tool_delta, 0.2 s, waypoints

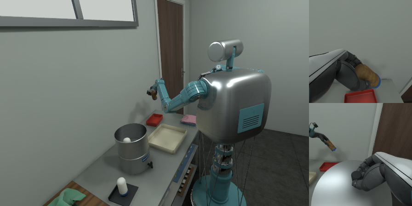R 435 481 1487, -50 80 -34, -66 -9 75, 22, tips 15 27 125, 21 67 125, 4 60 125. L -60 536 1430, 14 81 57, 97 0 -24, 42, tips 15 -17 124, 21 -74 126, 4 -74 126. Base. Camera 851, -4 41 91, 100 9 0

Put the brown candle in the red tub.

R501500499500500500485t501510498i500494499m500498499 L500500499500500500485t502484497i499511498m500505499 B500500500
